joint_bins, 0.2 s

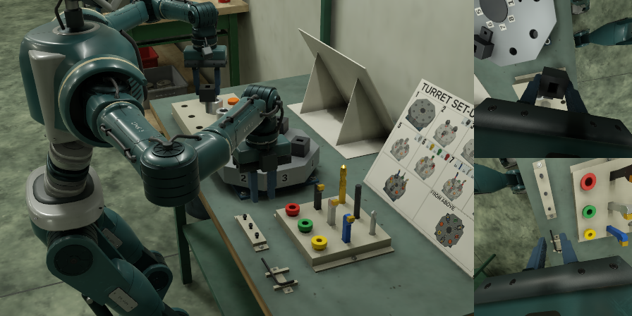R joints 84 85 -83 129 90 -91 -45, 326 -339 152, 0 0 -100, 100 -1 0, 26. L joints 95 46 -85 123 98 -95 -37, 360 150 203, 0 0 -100, -90 43 0, 44. Torso joints 405. Base. Camera -49 -1308 798, 28 84 -47, 94 -34 -4

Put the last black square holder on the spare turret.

128 128 128 128 128 128 128 61 126 99 130 117 127 126 88 76 128 128 128 128
